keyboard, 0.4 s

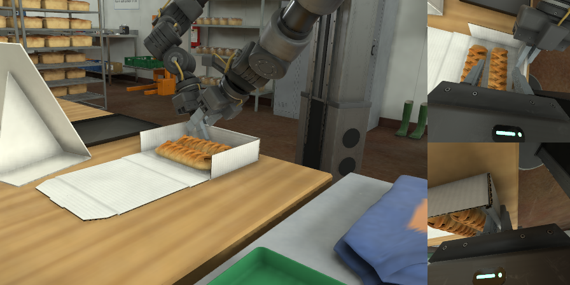R -11 278 950, 37 87 -33, 67 0 74, 9. L -23 223 867, -52 72 46, 66 0 75, 61. Base. Camera 305, 1 30 95, 100 -3 0

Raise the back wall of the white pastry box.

R> x9 L> a2 r15 s84 i3 q4 j4 x61
